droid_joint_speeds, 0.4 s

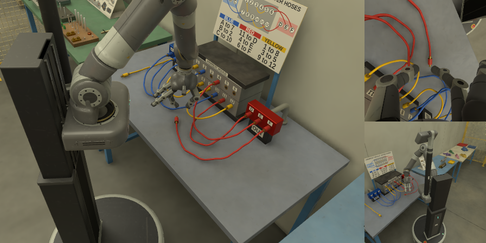R joints -2 34 39 128 -50 34 -106, 389 256 140, 0 3 -100, -99 16 0, 29, tips 0 -27 176, 30 125 157, 0 25 178, -30 125 157. Torso joints 866. Base. Camera 228 -830 1026, 11 73 -67, 99 -10 5

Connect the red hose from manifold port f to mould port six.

[-0.52, 0.29, -0.46, 0.01, -0.43, -0.41, 0.56, 0.81, 0.000, 0.000, 0.000, 0.000, 0.000, 0.000, 0.000, 0.000, 0.000, 0.000, 0.000, 0.000, 0.000, 0.000, 0.000, 0.000]
